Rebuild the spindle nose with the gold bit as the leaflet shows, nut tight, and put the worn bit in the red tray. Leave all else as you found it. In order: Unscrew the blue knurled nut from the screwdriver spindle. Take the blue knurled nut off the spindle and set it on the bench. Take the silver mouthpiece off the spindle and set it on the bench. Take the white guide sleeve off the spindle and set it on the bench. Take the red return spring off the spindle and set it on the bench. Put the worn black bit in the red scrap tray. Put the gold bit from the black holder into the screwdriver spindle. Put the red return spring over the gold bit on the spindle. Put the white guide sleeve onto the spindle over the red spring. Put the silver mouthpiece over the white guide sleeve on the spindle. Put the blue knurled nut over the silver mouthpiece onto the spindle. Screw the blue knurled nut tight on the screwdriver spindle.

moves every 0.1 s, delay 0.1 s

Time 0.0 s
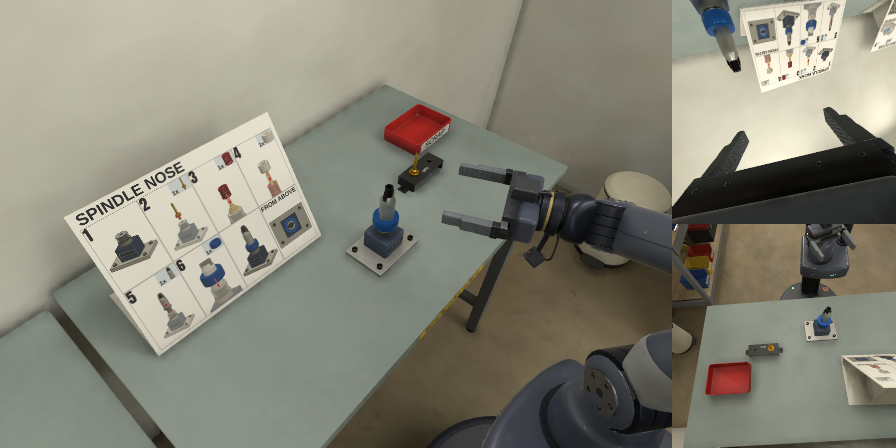C548 R550628385408507539461501408110e615571298

hold
B503496500
B509485500
B517471500
B523460500
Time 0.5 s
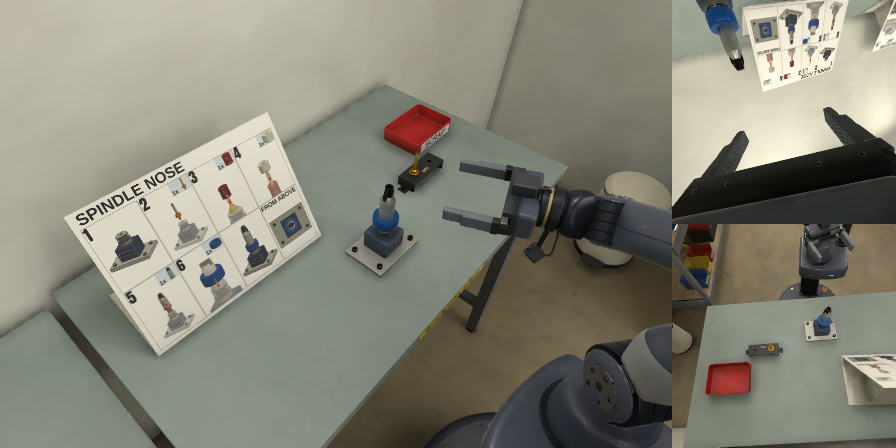C548 R551628387408507539461502408110e616571300

B525456500
R500500501 B524458500
B520465500
B512478500
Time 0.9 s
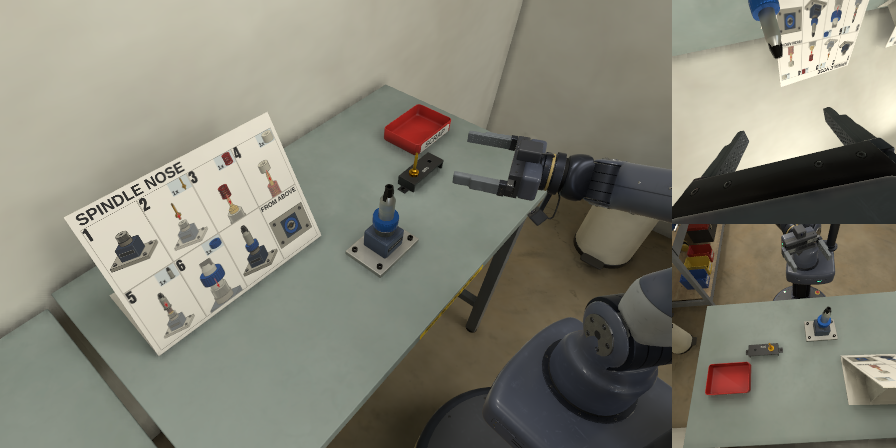C548 R559628410408507539461501408110e623571320

hold
hold
hold
hold
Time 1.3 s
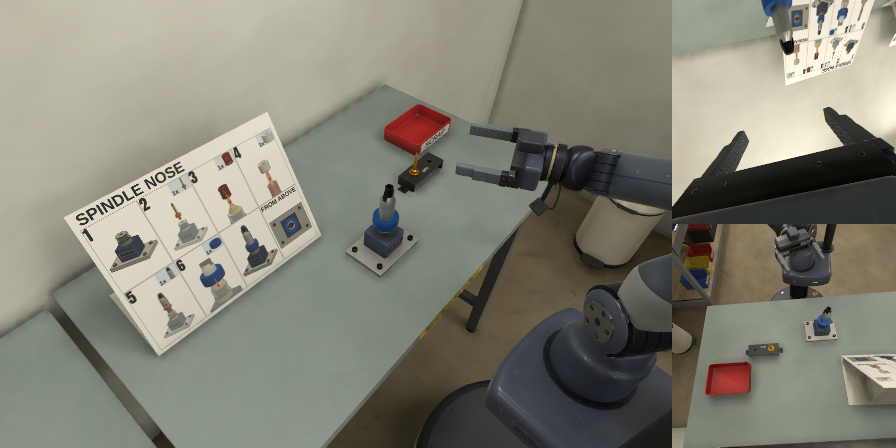C548 R561628414408507538461501408110e625571326

hold
hold
R494503496504495495500
R487506490509489490500
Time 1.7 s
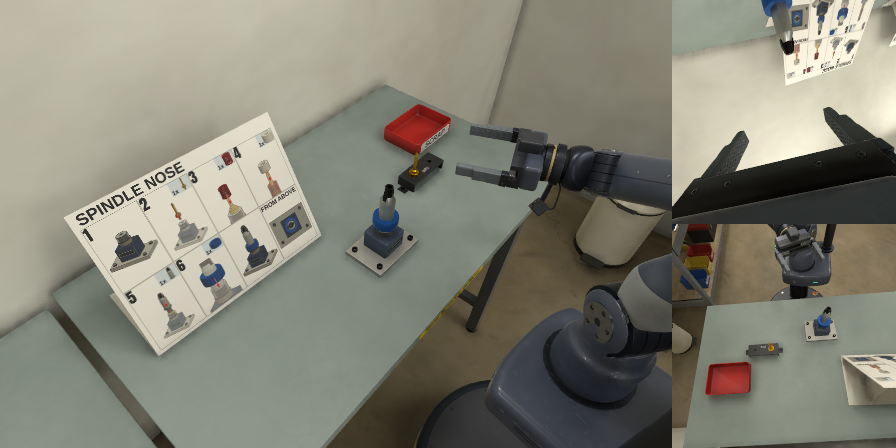C548 R560628413408508538462502407110e625571326

R482508486514484486500
R481511483517481484500
R482513482518480483500
R484514482519479483500
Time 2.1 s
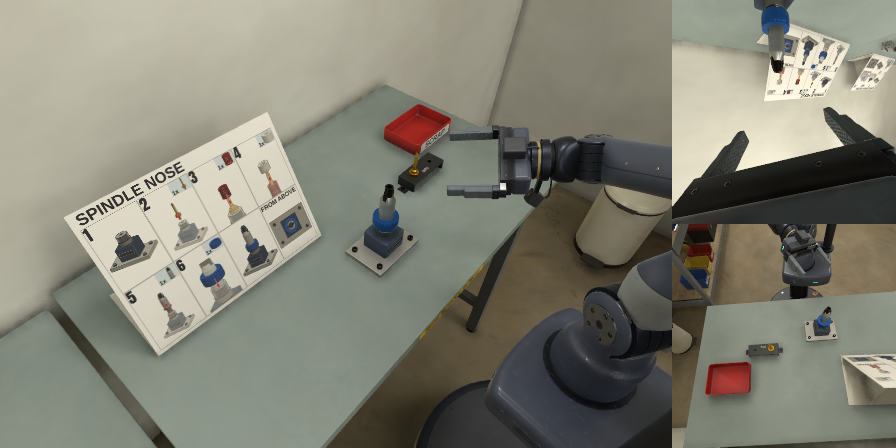C548 R552632407404523518489529405110e626570329

R487514483519479484500
R490514485519479485500
R492514487520478486500
R494513489520478486500
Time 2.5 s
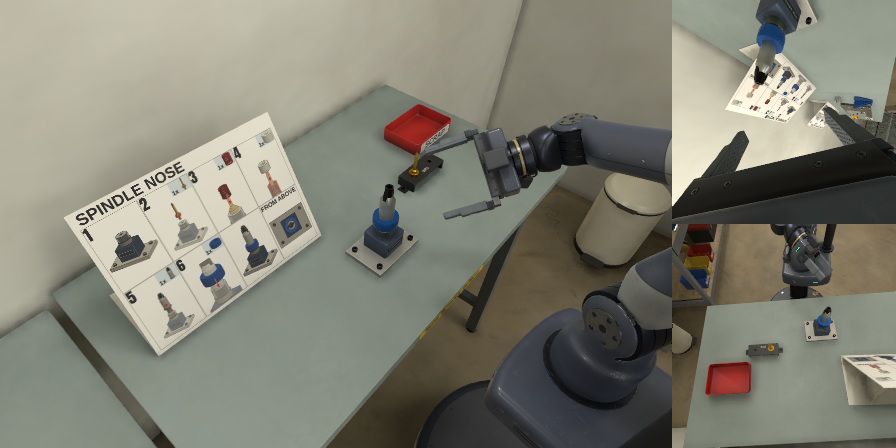C548 R547639399410543497528553420110e627570334

R496513492520478486500
R498512495520478487500
R499512497520478488500
R500511499521478488500
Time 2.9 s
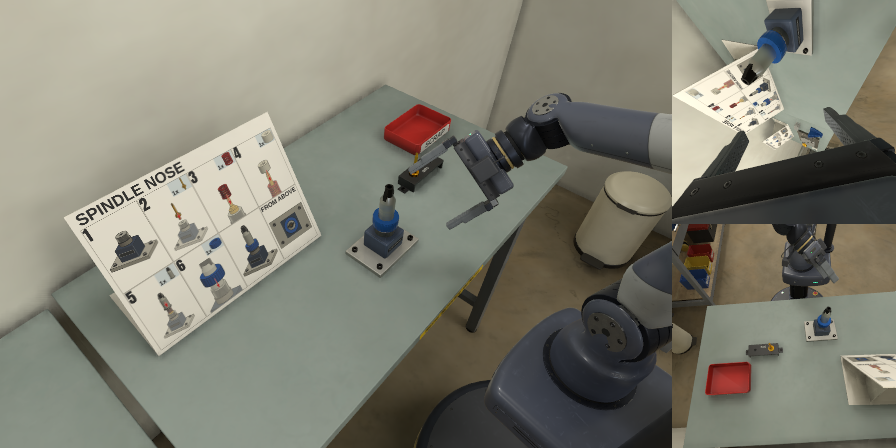C548 R545644396422561487558563449110e626569338

R500509502521478488500
R500507505521478488500
R500506507520478488500
R500505509520478489500
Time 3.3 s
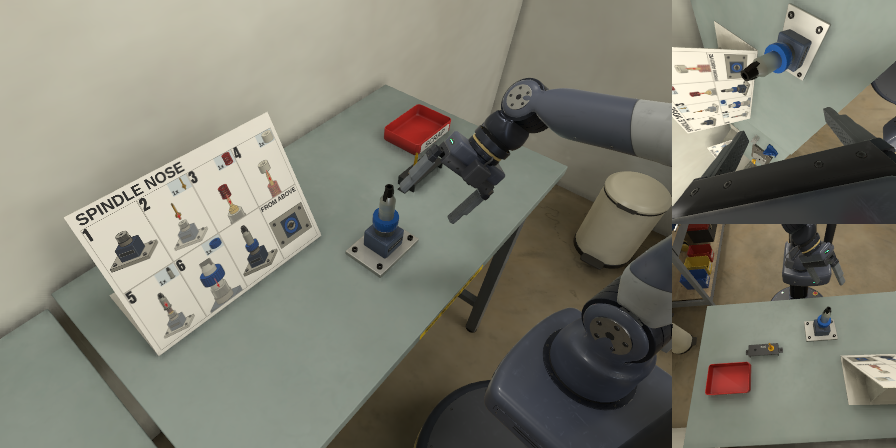C548 R545649398442581486581558499110e625569342

R499502512521477489500
R498499514521478489500
R496497516521478489500
R495495517521478489500
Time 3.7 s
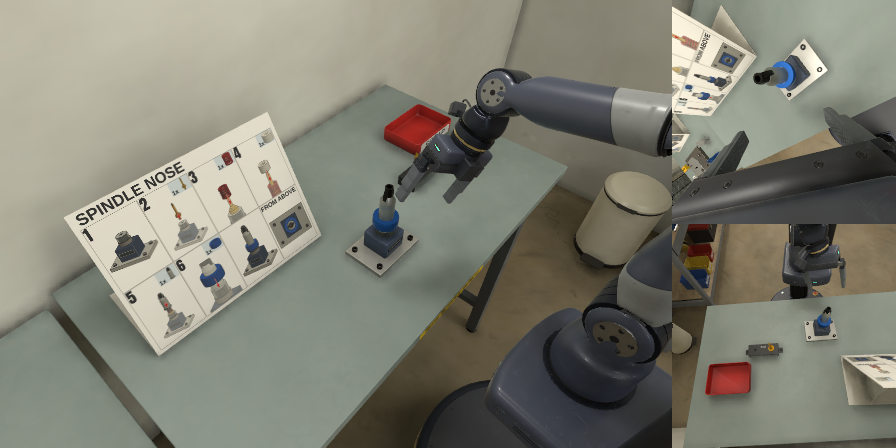C548 R545649403461592497583537543110e623569346

R494492518520479489500
R493490517519480490500
R494491514515485492500
R495493509510490495500
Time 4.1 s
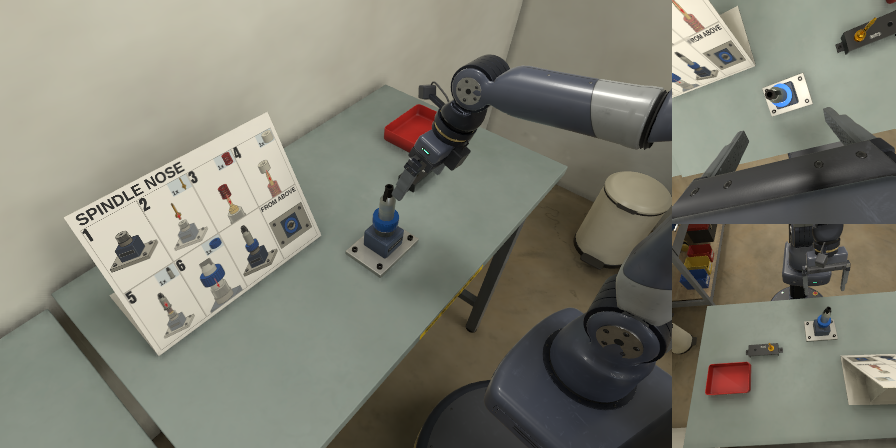C548 R542646411474596514568507573110e619569349

R498496505505495498500
hold
hold
hold
hold
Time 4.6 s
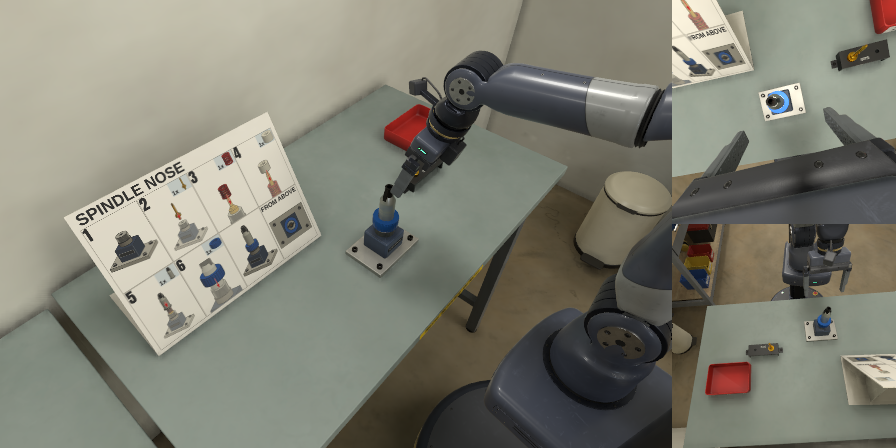C548 R541645413476595519563500578110e618569349

R493501503496513501460
R486502506492527503460
R483505507489537503460
R484506507488544504468
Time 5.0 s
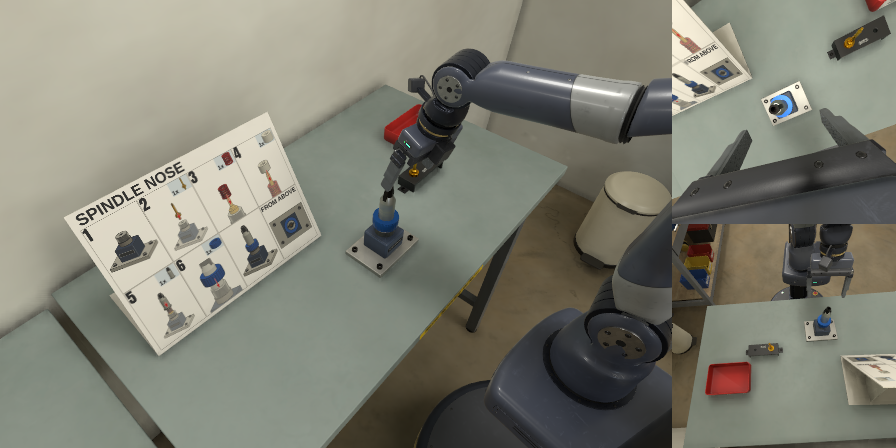C548 R537645414478596518581508558096e615569352

R485508506488547504500
R487510505488547503500
R492513503489548503500
R497516501490547502500
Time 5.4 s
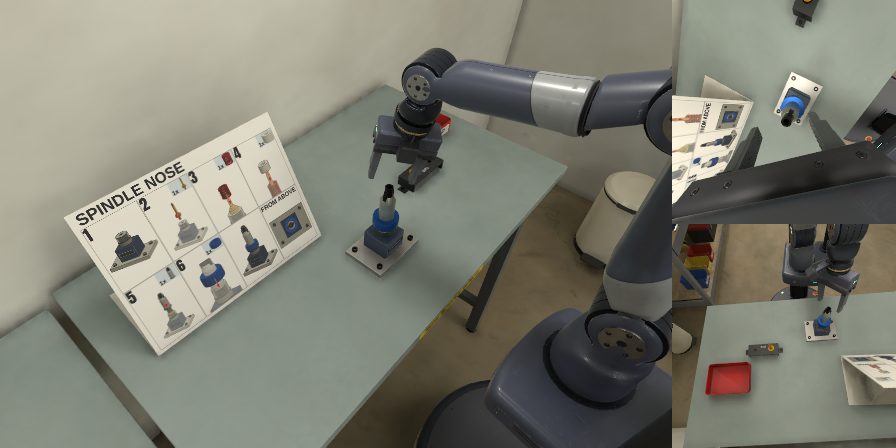C548 R530650416485598513598516489068e605571359

R500517499491547501500
R501517499491549501500
R502517499492548501500
R503517499493548500500
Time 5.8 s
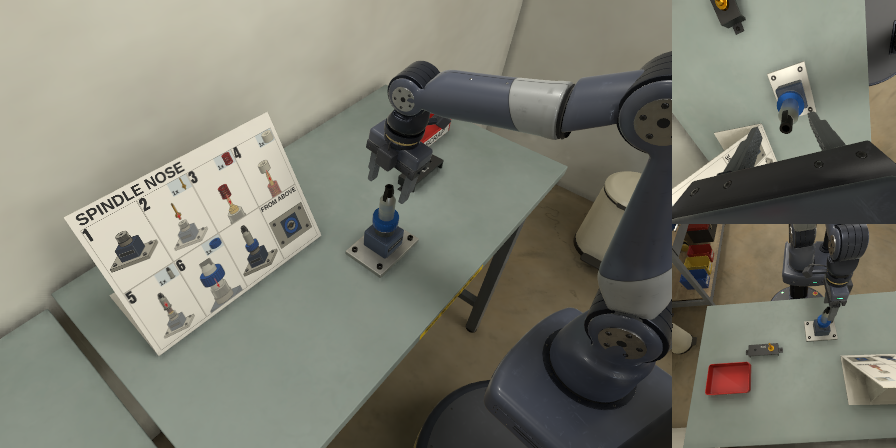C548 R530657416491599508565512425068e600573363

R502518499493549499500
R502519499494548498500
R502521500495547497500
R502521499496543497500
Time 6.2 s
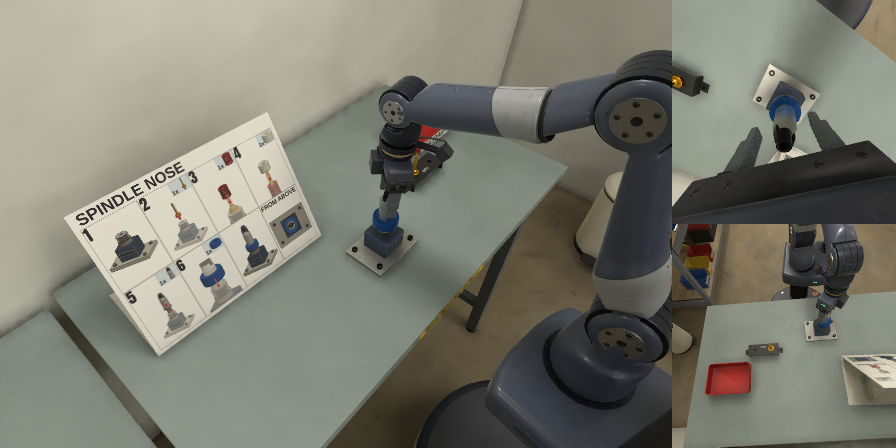C548 R530665416497600503499502400068e596575367

R502518499498531498500
R501515500499518499500
R500510500500508500500
R501507500
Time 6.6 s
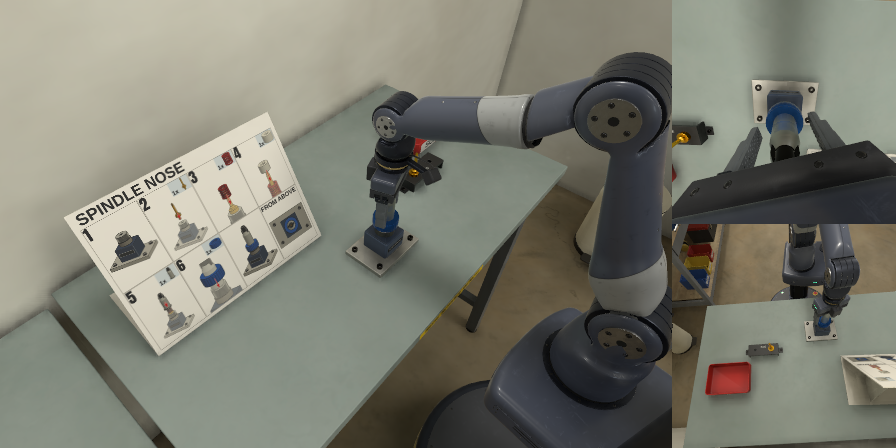C548 R530673416500600500459500409068e591577370

R501504500
R501501500
hold
hold
hold
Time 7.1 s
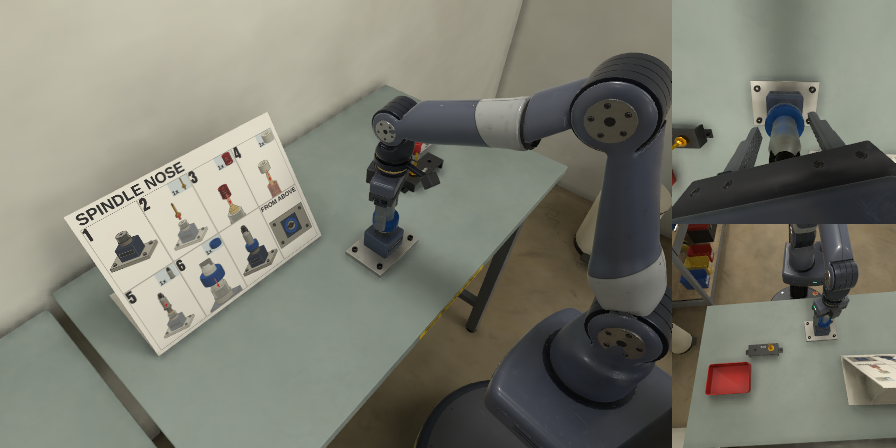C548 R530675416500600500459500409068e591578370

hold
hold
R502499500
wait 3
R501499500500500500473
hold
hold
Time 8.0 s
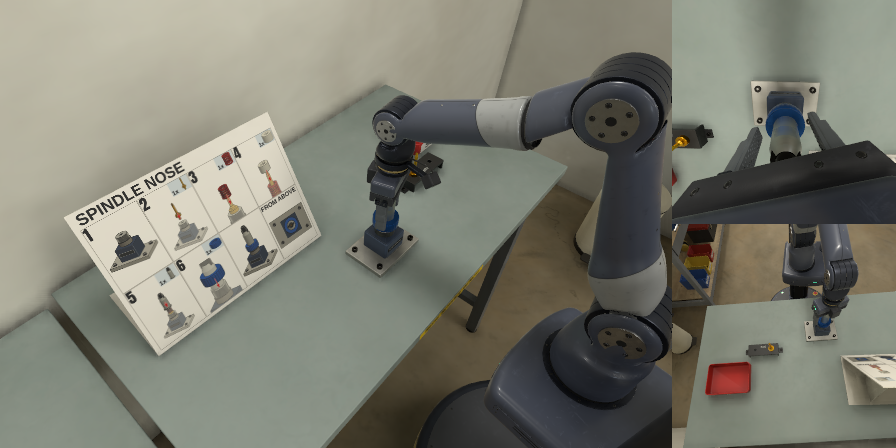C548 R531675416500600500459500409063e591578370

hold
hold
hold
R501500501500487500500
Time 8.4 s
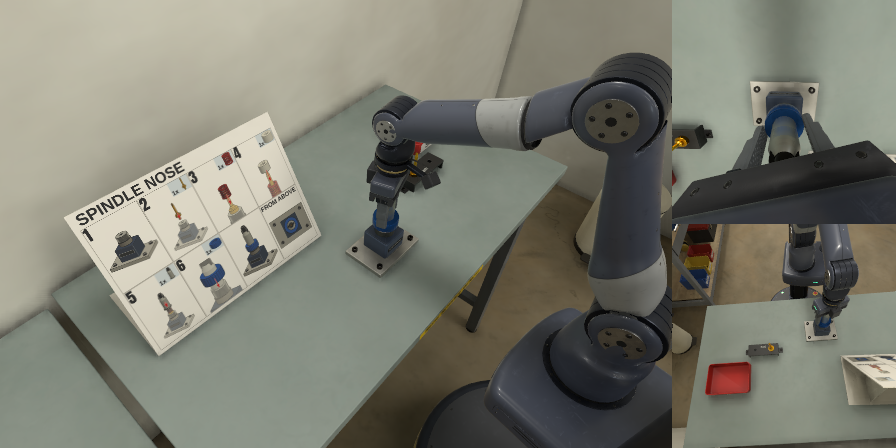C548 R530675415500600500459500409053e591578370

R501499501500465500500
R501499501500449500500
R501499501500445500500
R501499500500444500500
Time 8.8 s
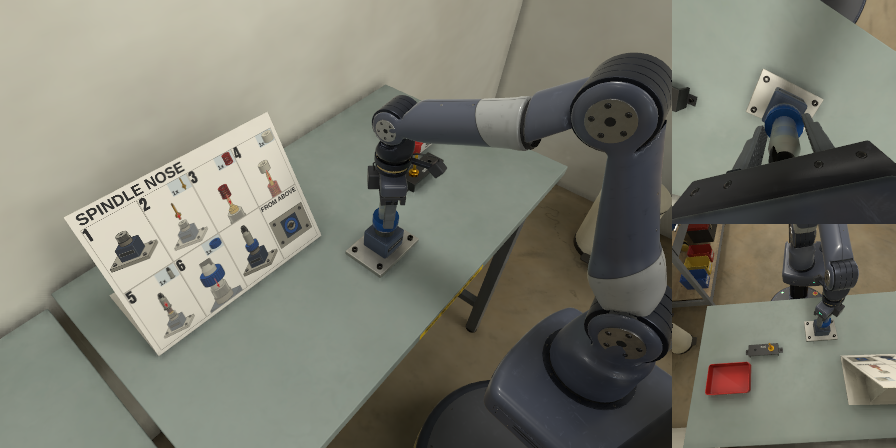C548 R530674415500600500501500400053e591578370

R501499500500444500500
R501499500500445500500
R501499500500445500500
R501499500500446500500
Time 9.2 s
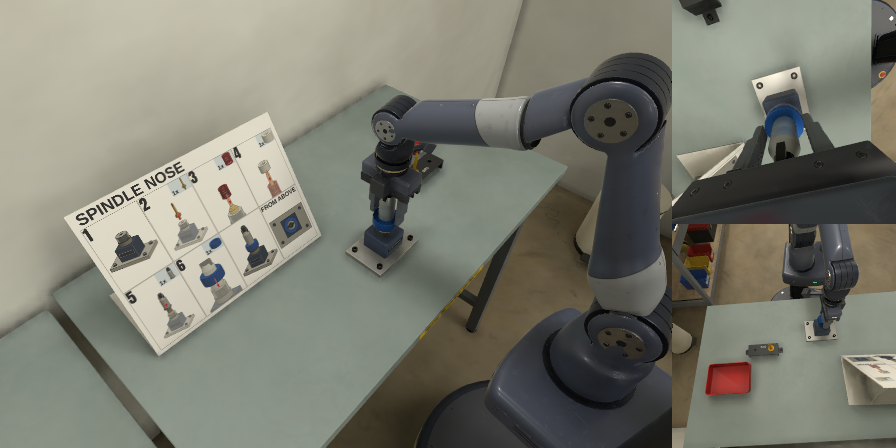C548 R531674416500600500582500443053e591578370

R502499500500445500500
R502499500499444500500
R502499500499445500500
R502499500500446500500
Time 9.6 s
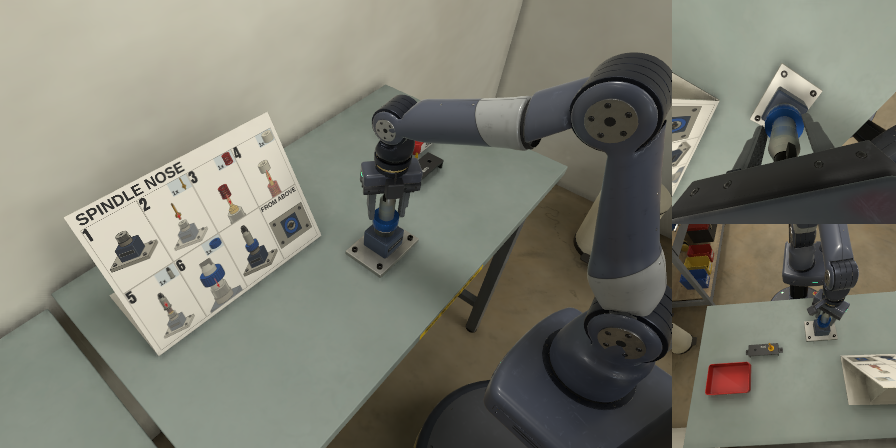C548 R530674416500600500598500522053e591578370

R503499500500445500500
R503499500500444499500
R503499500501445499500
R503499501501444500500
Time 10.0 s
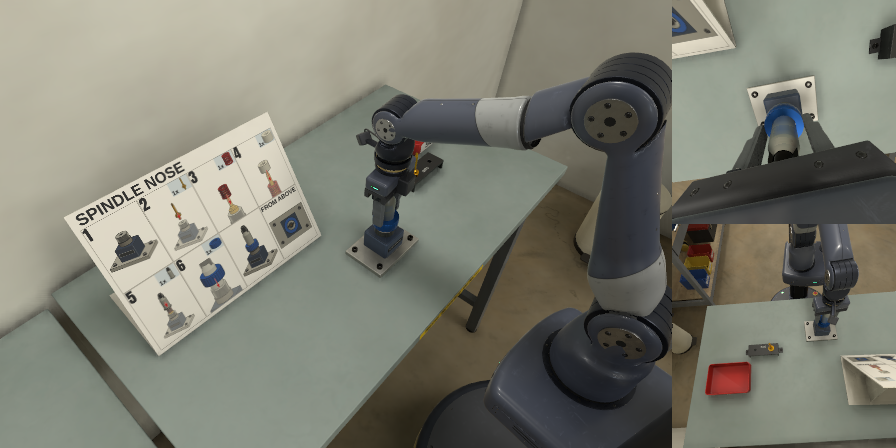C548 R530674416500600500550500587053e591578370

R502500501500445500500
R502500501500446499500
R502500501501444499500
R502500501501444500500
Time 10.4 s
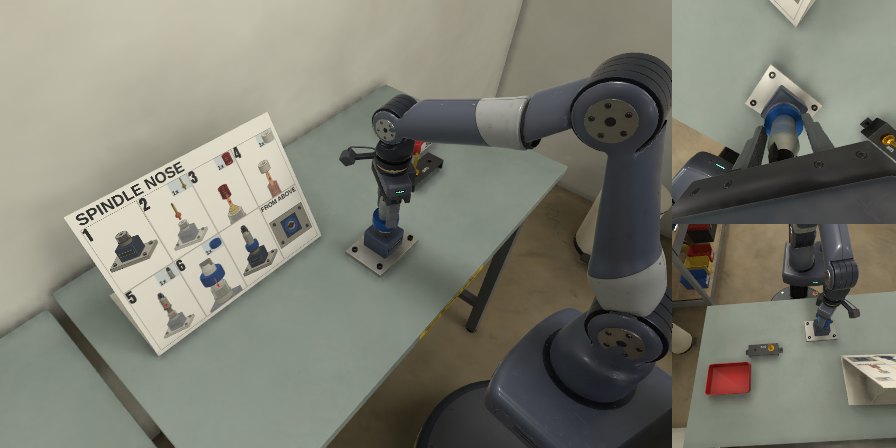C548 R530674416500600500469500595053e591578370

R501500501500446500500
R501500500500446500500
R501499500500444500500
R502499500500445500500
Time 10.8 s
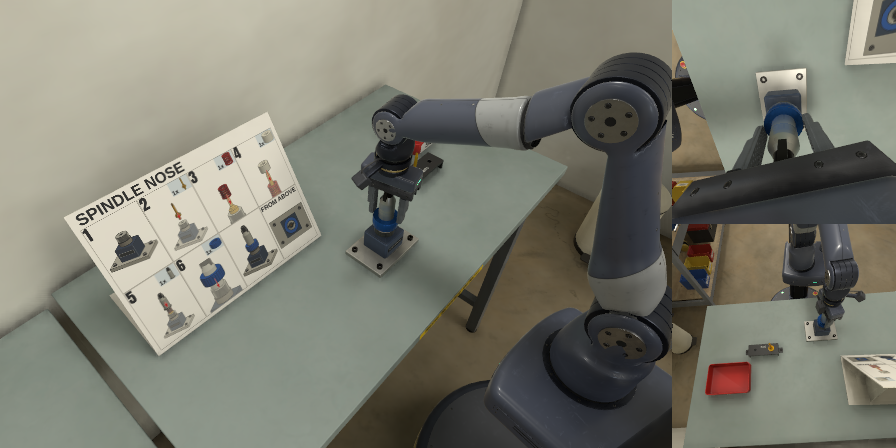C548 R530674416500600500409500542053e591578370

R502499500500444500500
R502499500500446500500
R502499500500445500500
R503499500500458500500
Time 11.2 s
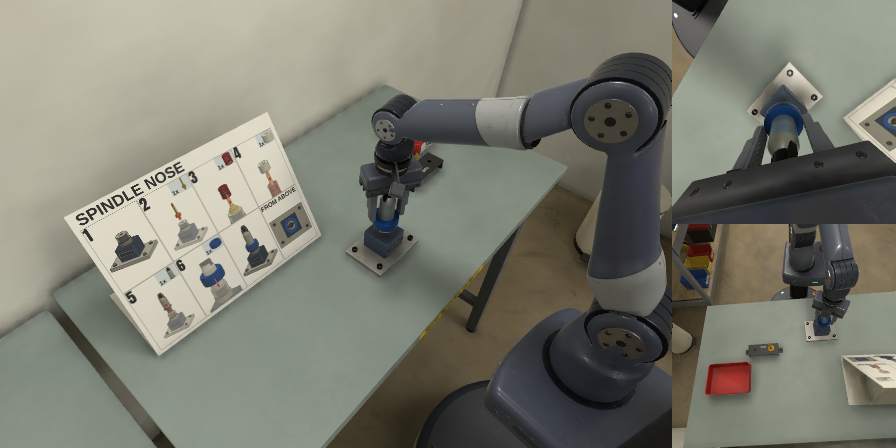C548 R530674416500600500408500461053e591578370

R503499500500479500500
hold
hold
R503500500500500499515
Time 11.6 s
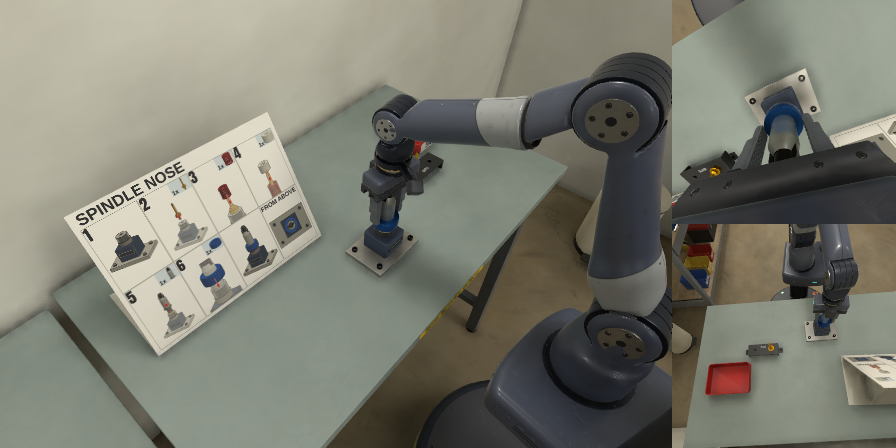C548 R530674416499600500423499436053e591577370

R503500500500500499512
R502499500
hold
R500499500500504500500
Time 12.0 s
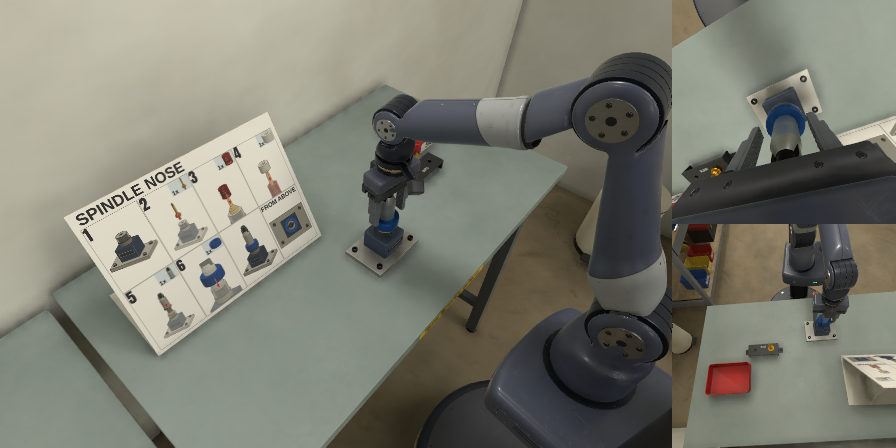C548 R530674416500600500423500436065e591578370

R501499500500524500500
R501499500500544500500
R501499500500553500500
R501499500500555500500
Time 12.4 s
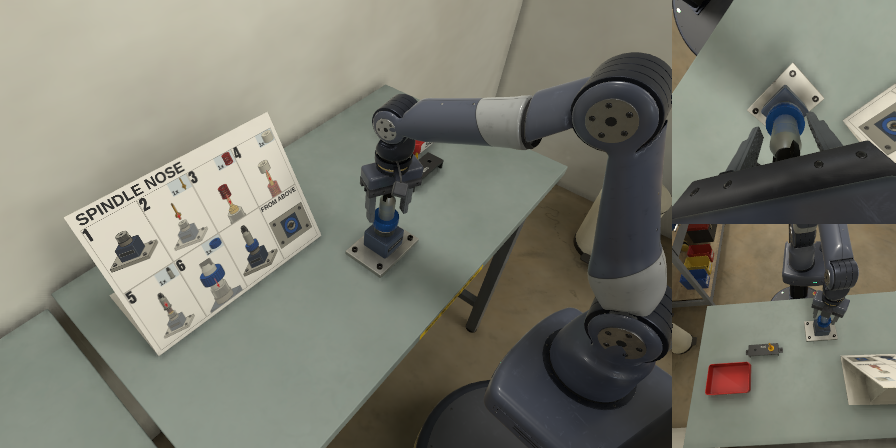C548 R530674416500600500403500475065e591578370

R501499500500556500500
R501499500500555500500
R501500500500554500500
R501500499500555500500
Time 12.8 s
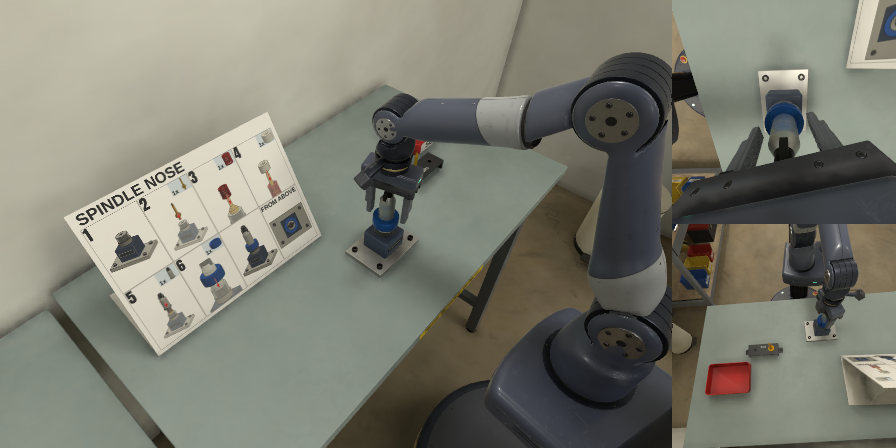C548 R531674416500600500416500555065e591578370

R501499499500555500500
R500499500500555500500
R500500500500555500500
R501500500500555500500
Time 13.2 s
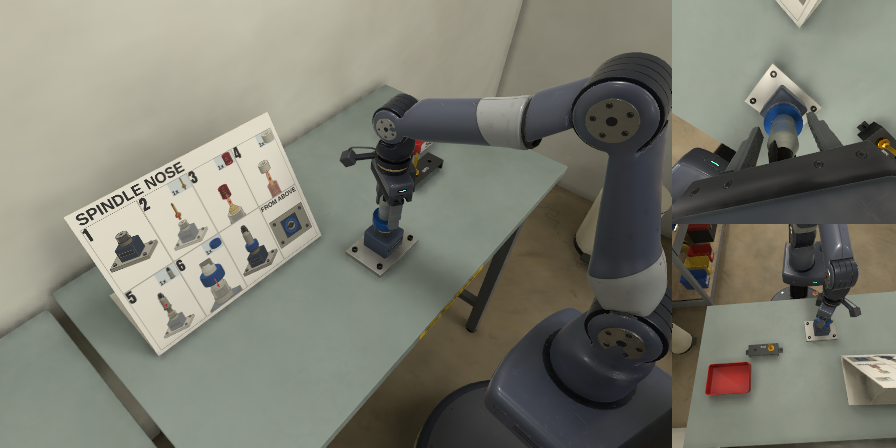C548 R531674416500600500485500599065e591577370

R501499500500555500500
R501499500500555500500
R501500500500554500500
R501500500500554500500
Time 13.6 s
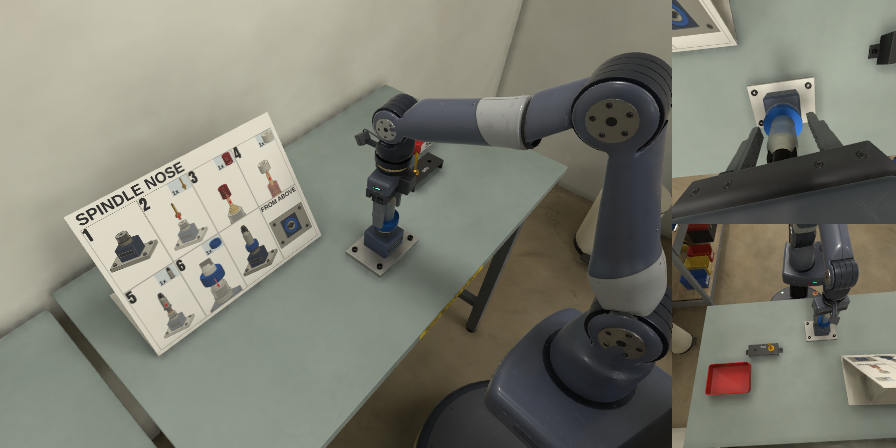C548 R531674416500600500563500578065e591577370

R501500500500555500500
R501500500500556500500
R501499500500555500500
R501499500500555500500
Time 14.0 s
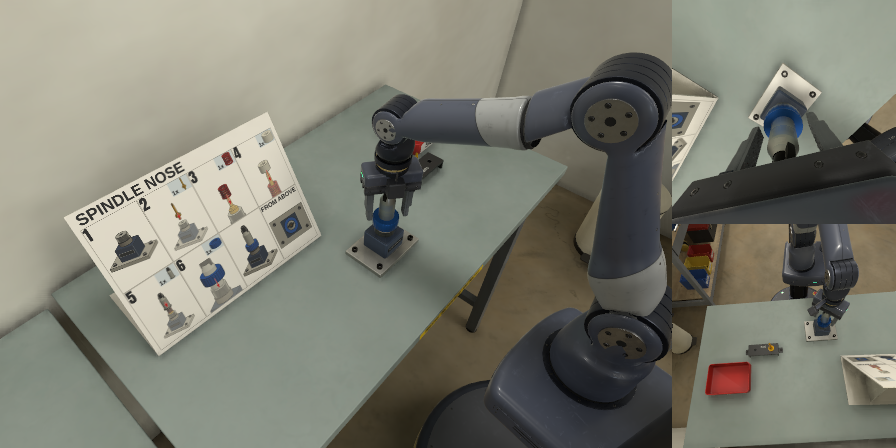C548 R531674416500600500600500506065e591578370

R501499500500555500500
R501500500500556500500
R501500499501556500500
R501499499501554500500
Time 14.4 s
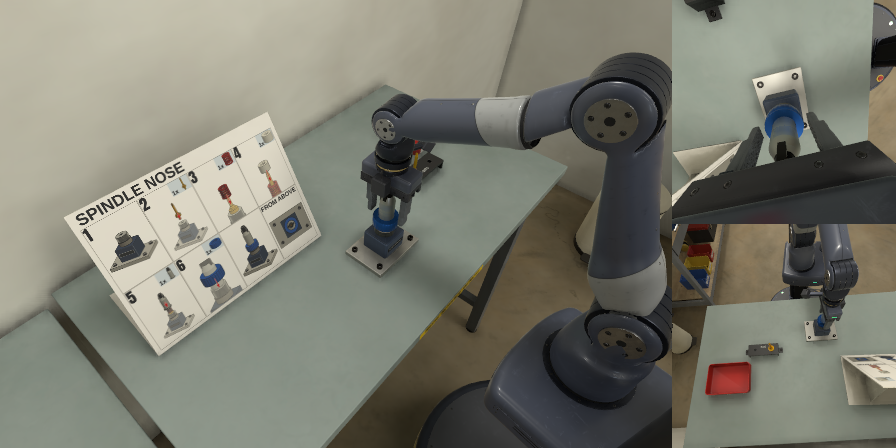C548 R531674416501600500571499430065e591578370

R501499500500554501500
R501500500500555501500
R501500500500555500500
R501500500500551500500
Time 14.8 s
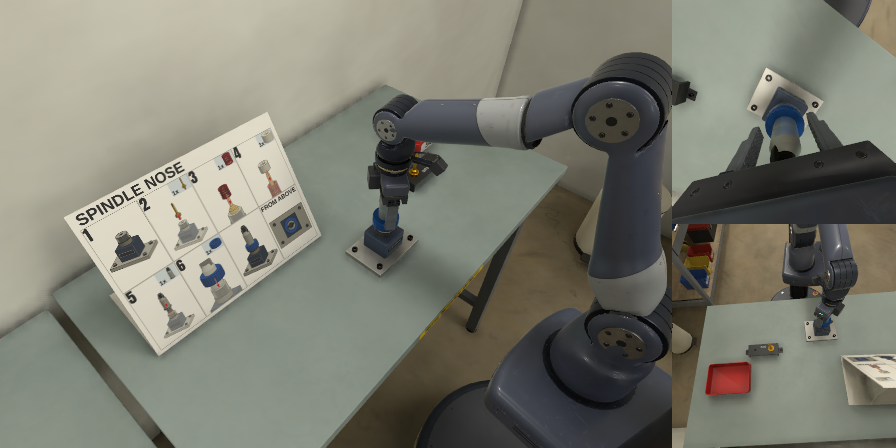C548 R531674416500600500507500400065e591577370

R501501500500531500500
R501500500500511500500
hold
hold
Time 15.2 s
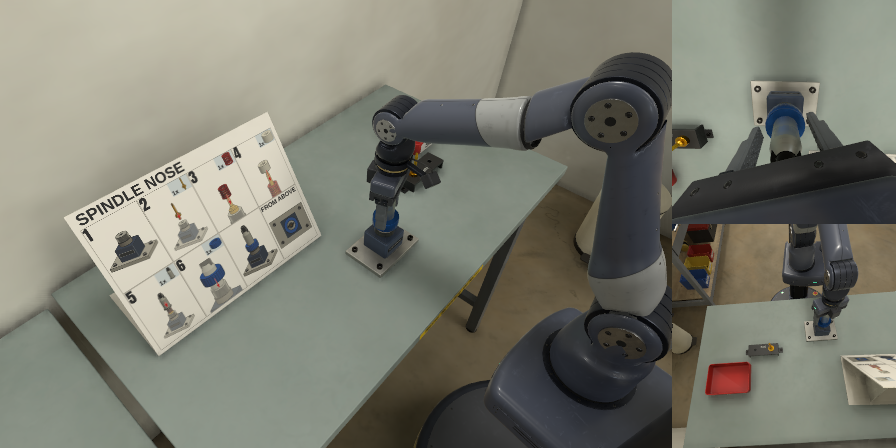C548 R530674416500600500458500409065e591578370

R501499500500500500476
hold
hold
hold
hold
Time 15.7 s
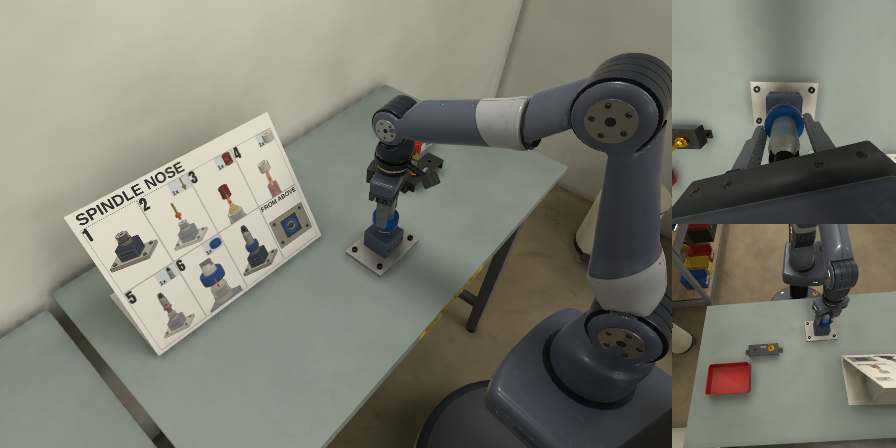C548 R530674415500600500458500409054e591578370

hold
R501500501500496500500
R501500501500476500500
R502499501501456500500
R502499501501447500500
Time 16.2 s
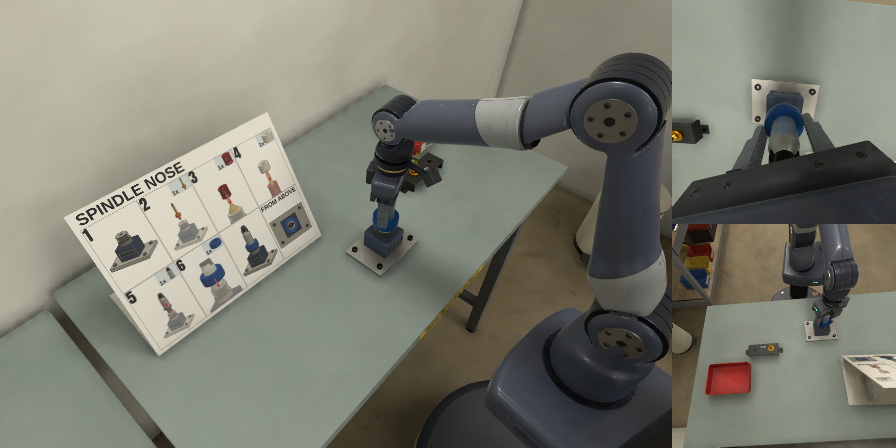C548 R530674415500600499473500404053e591578370

R502500501500444500500
R502500501500444500500
R502500501500444500500
R502500501500444500500
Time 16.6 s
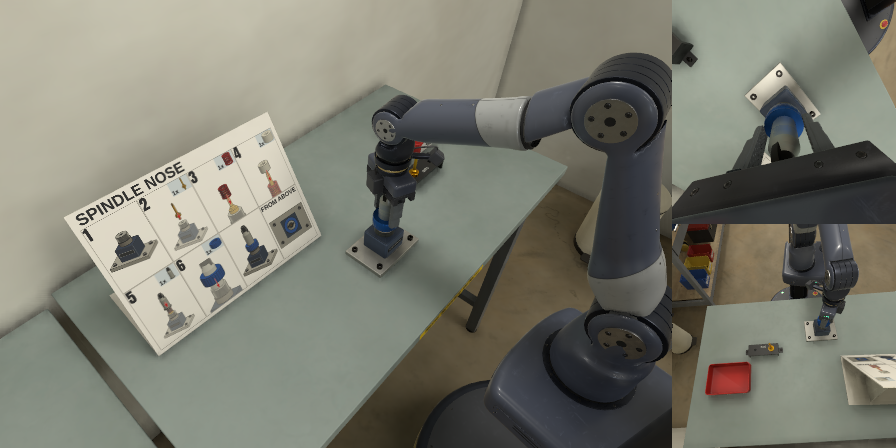C548 R530674415500600500550500414053e591578370

R502500501501444500500
R502500501501444500500
R502500500500443500500
R502500500500444500500
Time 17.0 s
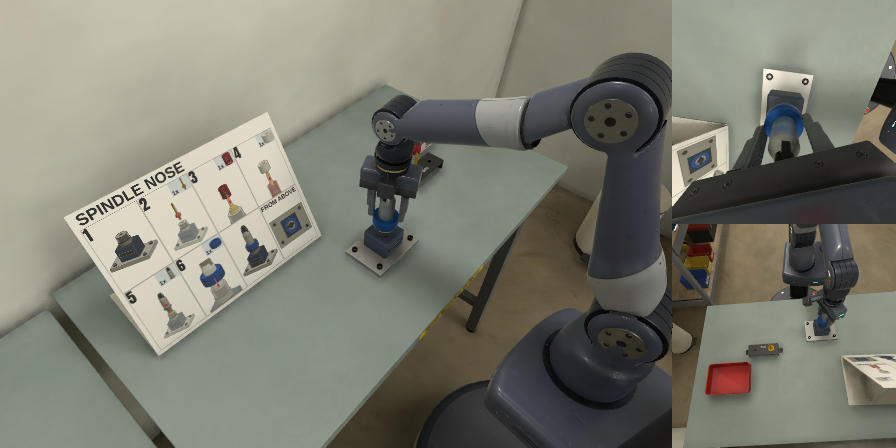C548 R530674416500600500598500479053e591578370

R502500500500445500500
R502500500500444500500
R502500500500443500500
R502500500500444500500
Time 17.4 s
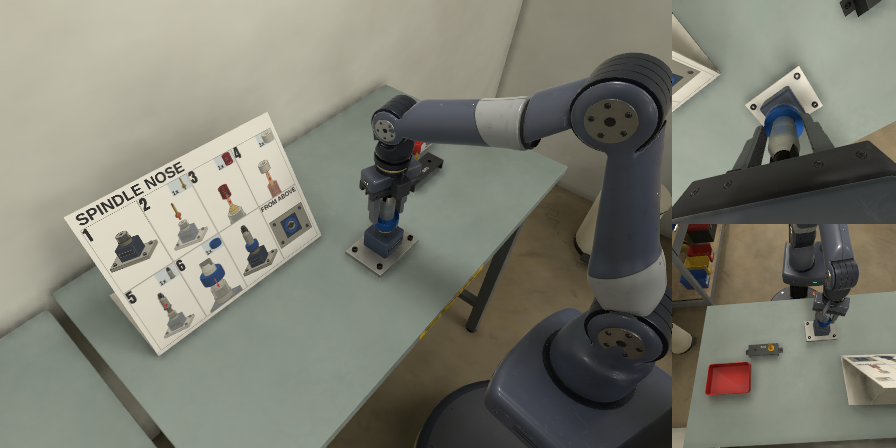C548 R530674416500600500581500558053e591578370

R502500500500444500500
R502500500500444500500
R502500501500444500500
R502500501500444500500
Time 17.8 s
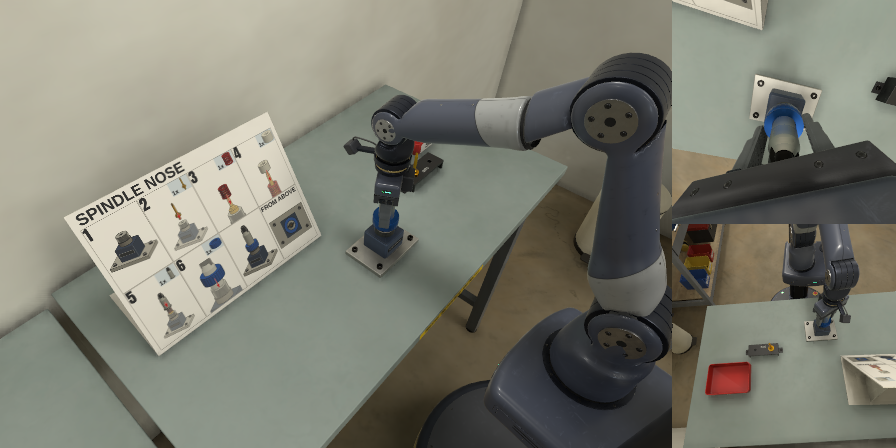C548 R530674416500600500511500599053e591578370

R502500501500444500500
R502500501500444500500
R502499501500444500500
R502499501500444500500
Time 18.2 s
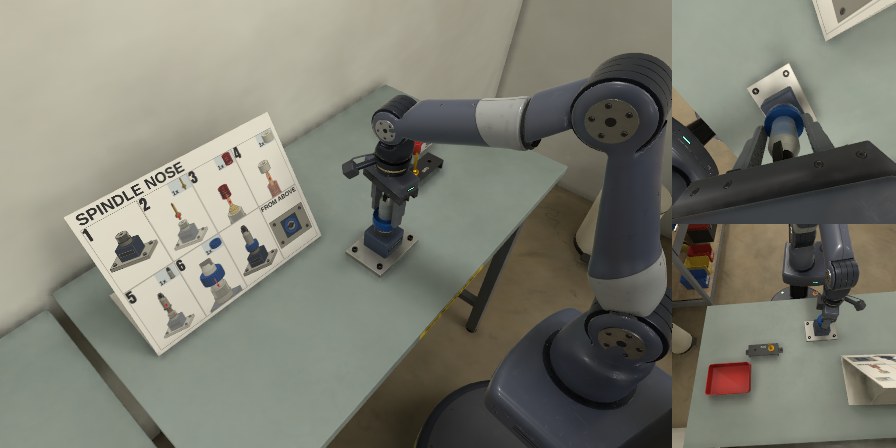C548 R530674416500600500434500575053e591578370

R502499501500445500500
R502499501500444500500
R502499501500445500500
R502499501501445500500
